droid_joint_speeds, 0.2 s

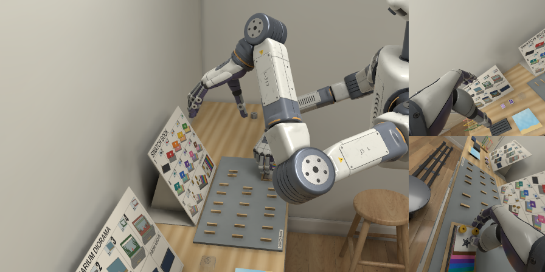R joints 12 61 -32 80 103 -57 -82, 439 -401 48, 0 0 -100, 35 94 0, 21, tips 15 29 124, 24 64 125, 6 65 125, -10 40 63, -22 40 56. L joints 81 45 -36 111 65 -115 46, 519 247 548, 0 0 -100, -100 0 0, 96, tips 15 12 123, 21 -106 124, 4 -106 125, -13 -107 122, -28 -104 102. Torso joints 832. Base. Camera 329 1364 1015, 18 -89 -42, -98 -19 -2

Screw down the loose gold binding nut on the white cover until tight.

[0.06, -0.03, -0.02, -0.05, 0.00, -0.11, -0.12, 0.77, 0.003, -0.004, 0.005, 0.000, 0.000, 0.000, 0.000, 0.000, 0.000, 0.000, -0.001, 0.007, 0.001, 0.000, 0.005, 0.00, 0.00, 0.00, 0.00, 0.00, 0.00, 0.00, 0.00, 0.000, 0.000, 0.000, 0.000, 0.000, 0.000, 0.000, 0.000, 0.000, 0.000, 0.000, 0.000, 0.000, 0.000, 0.000, 0.000, 0.000, 0.000, 0.00]
